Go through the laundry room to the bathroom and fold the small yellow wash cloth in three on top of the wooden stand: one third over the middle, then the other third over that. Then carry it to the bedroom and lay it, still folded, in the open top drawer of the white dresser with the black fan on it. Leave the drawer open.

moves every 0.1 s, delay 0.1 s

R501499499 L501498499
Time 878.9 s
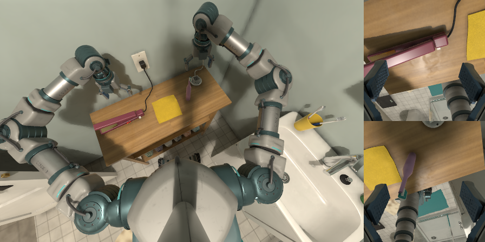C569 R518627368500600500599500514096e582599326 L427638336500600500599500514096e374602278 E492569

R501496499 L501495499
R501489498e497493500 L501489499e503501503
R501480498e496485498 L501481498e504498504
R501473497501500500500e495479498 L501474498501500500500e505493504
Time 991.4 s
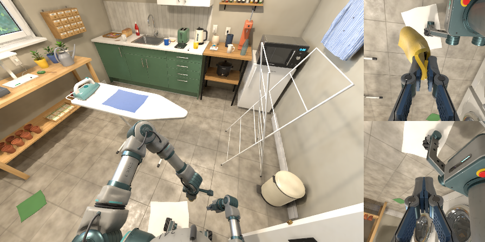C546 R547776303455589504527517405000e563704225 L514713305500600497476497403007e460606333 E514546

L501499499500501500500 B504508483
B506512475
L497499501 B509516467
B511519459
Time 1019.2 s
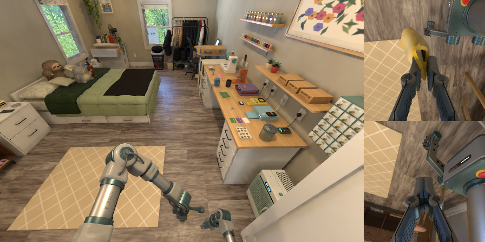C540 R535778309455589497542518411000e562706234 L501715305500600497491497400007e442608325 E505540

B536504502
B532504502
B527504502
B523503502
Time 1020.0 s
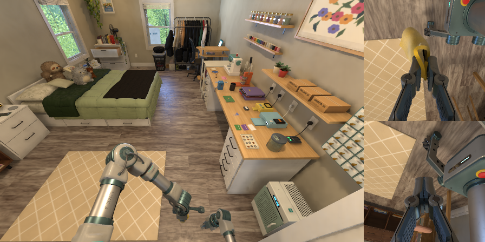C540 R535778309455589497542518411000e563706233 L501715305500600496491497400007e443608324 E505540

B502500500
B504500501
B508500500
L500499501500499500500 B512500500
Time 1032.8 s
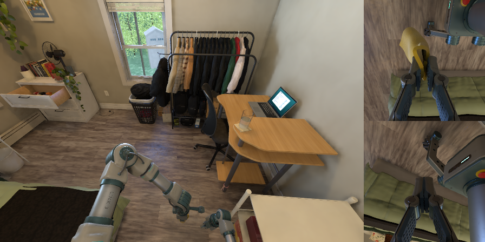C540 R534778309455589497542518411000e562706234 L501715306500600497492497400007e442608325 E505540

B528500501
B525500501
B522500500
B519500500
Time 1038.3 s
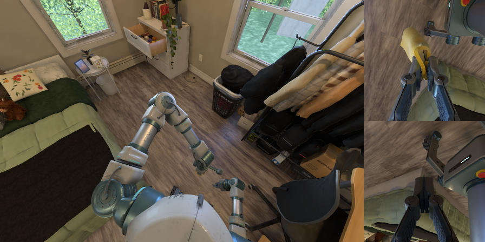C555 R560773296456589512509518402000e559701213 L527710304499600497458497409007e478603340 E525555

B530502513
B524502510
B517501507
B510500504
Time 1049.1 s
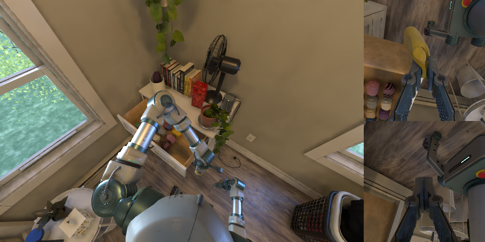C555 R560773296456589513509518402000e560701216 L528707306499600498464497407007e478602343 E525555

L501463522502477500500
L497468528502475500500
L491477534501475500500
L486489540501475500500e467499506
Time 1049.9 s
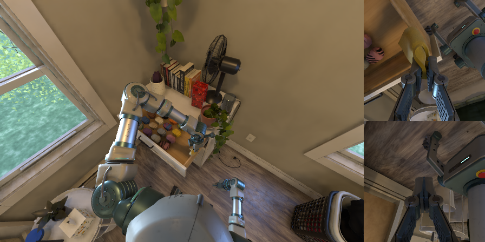C555 R560773296456589513509518402000e561701216 L520692336500600499532499405007e453595346 E525555

L479507543501477501500e477514502
L480512541501477501500
L481519538501479500500e483522501
L482527534501485500500e487528502
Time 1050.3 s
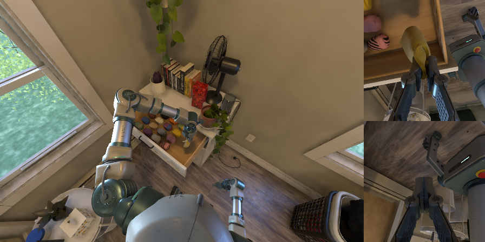C555 R560774296456589513509518402000e561701217 L511698355500600499562500421007e442603347 E525555

L483534528501491500500
L485538523501493500500
L486542519501494500500
L488542518501494500500
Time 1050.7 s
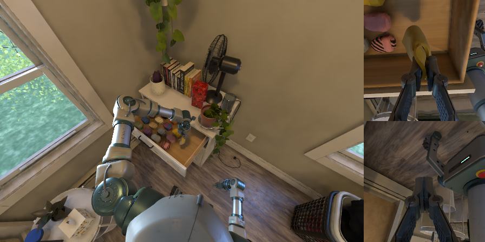C555 R560772296457589513509518402000e561701215 L504712366500600499573499431007e438613347 E525555

L488540518501494500500
L490532514501495500500
L493523509501497500500
L498511504
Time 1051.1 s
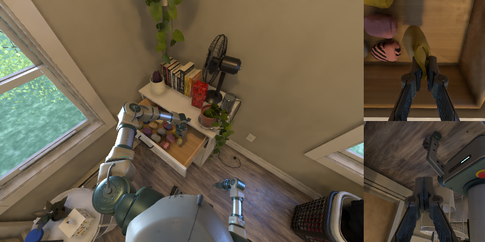C555 R560772296457589513509518402000e561701215 L499728373500600499578500437007e440624347 E525555

hold
L501498499
L500498499501499500500
hold
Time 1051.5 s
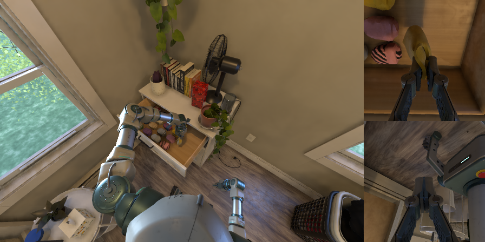C555 R560772296457589513509518402000e561701215 L499730374500600500578500437007e441626347 E525555

hold
hold
hold
L502498498
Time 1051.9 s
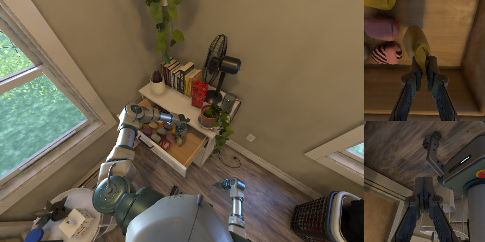C555 R560772296457589513509518402000e561701215 L499730374500600500578500438007e441626347 E525555

L503498498500499500500
hold
hold
L500498499
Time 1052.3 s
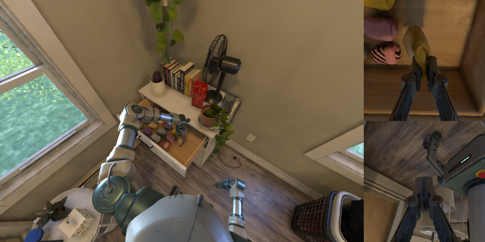C555 R560772296457589513509518402000e561701215 L499730374500600500578500438007e441626347 E525555

hold
hold
hold
hold
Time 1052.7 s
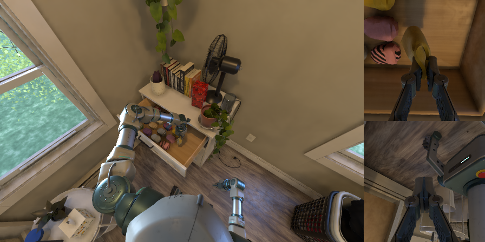C555 R560772296457589513509518402000e561701215 L499730374500600500578500438007e441626347 E525555

hold
L500509499
L499521499e511514498
L499528499
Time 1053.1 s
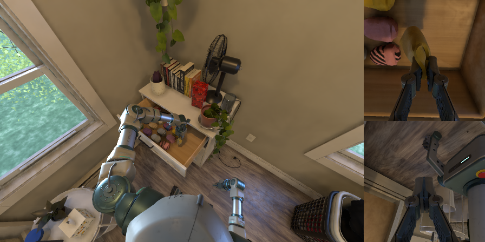C555 R560773296457589513509518402000e561701216 L499733375500600500579500438007e442628347 E525555

L499528500
L500529498
L502528498
L506525494
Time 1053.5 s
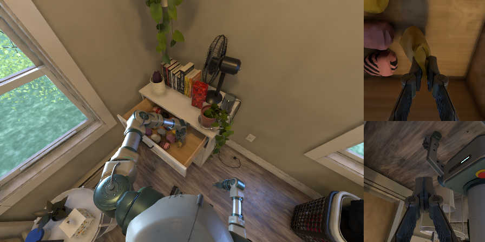C555 R560773296457589513509518402000e561701216 L499747375500600499579500438007e447637345 E525555

L509522491
L512520490
L513520489501500500500
L513519489501500501500
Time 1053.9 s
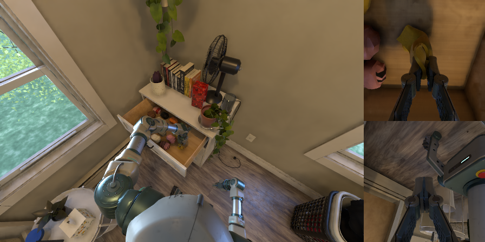C555 R560773296457589513509518402000e561701216 L504757371500600499578500438007e453645343 E525555

L513519489
L513518489502499501500
L512517489502500501500
L512515490
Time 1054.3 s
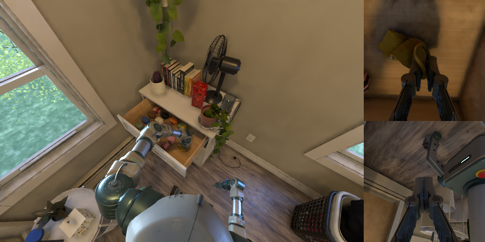C555 R560773296457589513509518402000e561701216 L509766367499600501578502438007e460653339 E525555

L511514490501500501500
L510512491
L509511492
L506506494
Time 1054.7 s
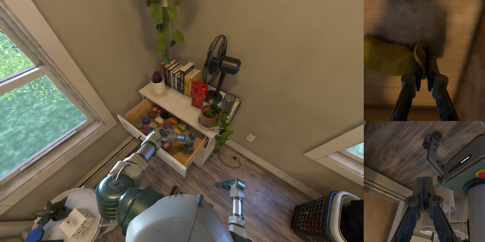C555 R560773296457589513509518402000e561701216 L514773363498600501578503438007e467659334 E525555

hold
hold
L499501498
hold
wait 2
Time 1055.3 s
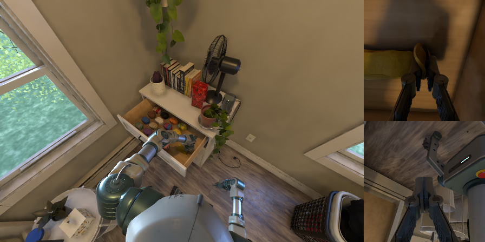C555 R560773296457589513509518402000e561701216 L515774363497600502578503438007e469661333 E525555

hold
L499500498500500500521
hold
L499500498
hold
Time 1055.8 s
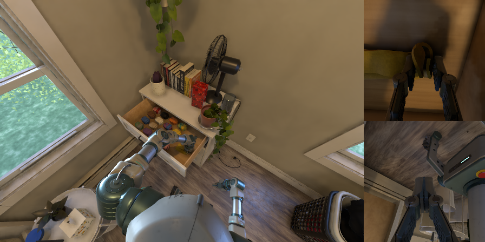C555 R560773296456589513509518402000e561701216 L515774363497600502578503438028e469661333 E525555

L500497499
L500490499
L500482499
L500477499
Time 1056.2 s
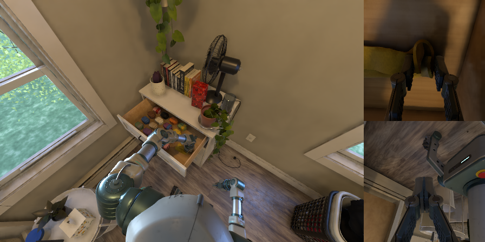C555 R560773296456589513509518402000e561701216 L515772362497600502578503438028e468660334 E525555

L499476498500500500513e488485511
L496475500498500501500
L491475503496500502534
L486475505494499503500
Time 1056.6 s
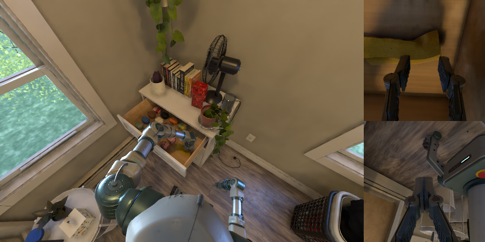C555 R560773296456589513509518402000e561701216 L513762363496600501578503438045e463652339 E525555

L482476505493500503529
L482477505493500503500
L485481504494500503500
L492489502496500502500
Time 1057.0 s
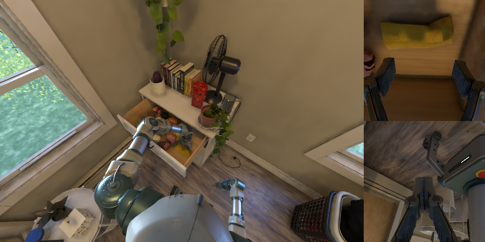C555 R560773296456589513509518402000e561701216 L507753365492599491578501438080e457646342 E525555

L497496500
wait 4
L499499499
hold
hold
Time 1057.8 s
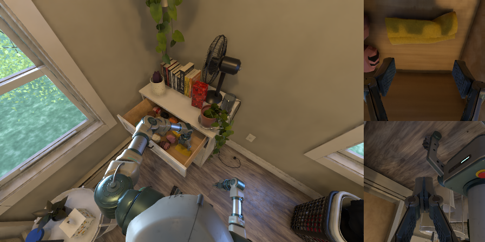C555 R560773296457589513509518402000e561701216 L505752366491599489578500438080e456645343 E525555

hold
L498500500501488501494
L497502500501477501488
L497502501501472501500
L497502501501472502494
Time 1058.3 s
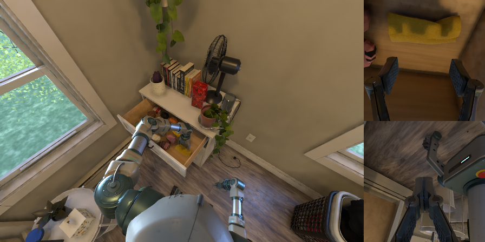C555 R560773296457589513509518402000e561701216 L504752366492599488587501452068e455646343 E525555

L497502501502472502500
L497503500502473502494
L497503500501473502500
L497502500501473502494
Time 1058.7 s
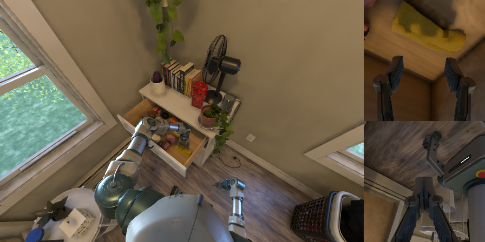C555 R560773296457589513509518402000e561701216 L503754367494599487600505491055e454647342 E525555

L497502501502473502500
L498503500502473502494
L498503500501472501500
L498504500501473501495e502502499
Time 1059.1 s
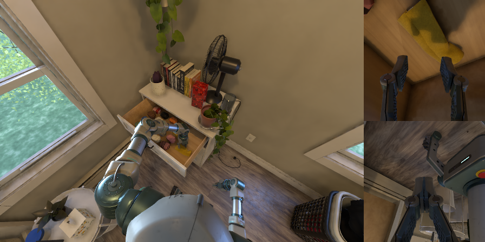C555 R560773296457589513509518402000e561701216 L502756367496599487595508532043e453648342 E525555

L497507501502475502500e504504498
L498512501502477502497e506510496
L498519499501480501500
L499524499501483501500
